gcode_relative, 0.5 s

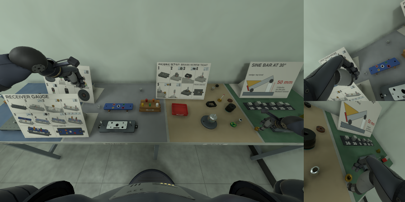R 430 -732 51, 0 0 -100, 65 -76 0, 43, tips 15 18 125, 23 76 126, 6 76 125, -10 40 66, -21 39 60. L 518 361 331, 0 -1 -100, -99 -17 0, 0, tips 15 -45 123, 24 -50 125, 6 -51 125, -10 -43 56, -22 -42 51. Base. Head 0 50. Camera 127 0 676, 64 0 -76, 0 -100 0

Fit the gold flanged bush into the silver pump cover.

T1 G91 G1 X-0.7 Y-1.2 Z-27.1 A-0.1 B0.2 C-0.1 S43.1
